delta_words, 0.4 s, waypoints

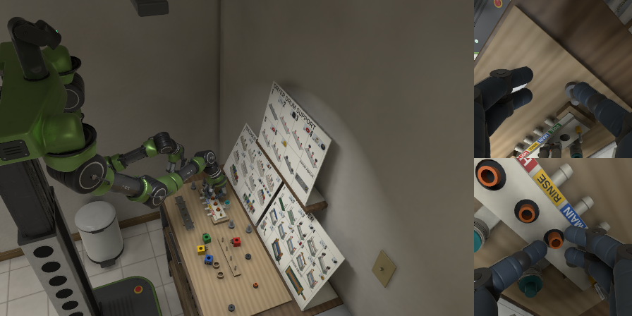R -66 1299 1246, -13 99 5, -97 -14 21, 16, tips 0 -14 143, 12 19 146, -12 18 146. L -245 1229 1334, 1 100 0, 54 0 84, 39, tips 0 29 146, 12 -27 146, -12 -27 146. Base. Camera 1353, 2 65 76, 100 -4 0

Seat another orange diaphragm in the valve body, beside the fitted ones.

R up 6 near 1 tipaway 0 open 18t500482505i500500500m500502500 L right 0 open 1t500500500i500500500m500500500 B500500500
